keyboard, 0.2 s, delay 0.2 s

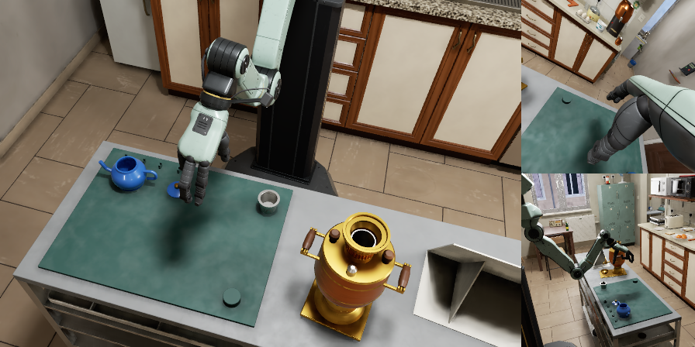R -79 820 663, 0 100 0, -45 0 -89, 115, tips 20 -13 147, 31 120 151, 8 126 150, -13 48 79. Base. Camera 1093, 3 77 64, 100 -4 0

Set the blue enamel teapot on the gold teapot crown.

> a31 f16 w22 q2
